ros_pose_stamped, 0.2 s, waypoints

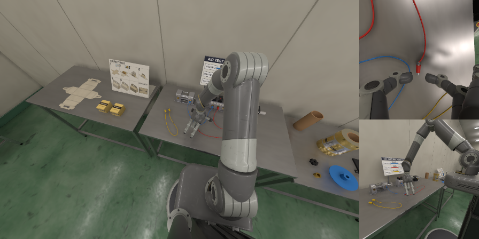R 536 129 62, 0 0 -100, -90 45 0, 27, tips 0 -26 158, 30 125 156, 0 24 160, -30 125 157. Base. Camera 10 170 889, 55 11 -83, 19 -98 0
pose: {position: {x: 0.5363, y: 0.1294, z: 0.0621}, orientation: {x: 0.527, y: -0.850, z: -0.001, w: 0.001}}
gripper: {position: 0.0266}
thumb: {thumb_x: 0.0000, thumb_y: -0.0262, thumb_z: 0.1580}
index: {index_x: 0.0303, index_y: 0.1252, index_z: 0.1563}
middle: {middle_x: 0.0000, middle_y: 0.0237, middle_z: 0.1600}
ring: {ring_x: -0.0303, ring_y: 0.1248, ring_z: 0.1569}
base: {forward: 0.0000, left: 0.0000, turn_left: 0.000}

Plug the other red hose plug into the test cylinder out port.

pose: {position: {x: 0.5364, y: 0.1295, z: 0.0579}, orientation: {x: 0.526, y: -0.850, z: -0.002, w: 0.001}}
gripper: {position: 0.0263}
thumb: {thumb_x: 0.0000, thumb_y: -0.0262, thumb_z: 0.1581}
index: {index_x: 0.0303, index_y: 0.1256, index_z: 0.1558}
middle: {middle_x: 0.0000, middle_y: 0.0235, middle_z: 0.1598}
ring: {ring_x: -0.0303, ring_y: 0.1248, ring_z: 0.1570}
base: {forward: 0.0001, left: 0.0000, turn_left: 0.000}
